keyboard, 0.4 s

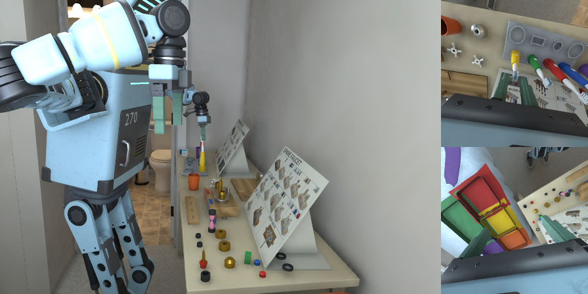R -106 102 652, 1 100 0, 15 0 99, 110. L -78 316 1595, 9 100 1, -8 0 100, 24. Base. Camera 1317, 1 22 98, 100 -4 0

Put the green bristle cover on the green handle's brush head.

R> d44 f73 w27 k1 e1 l4 x40 L> d27 r27 s48
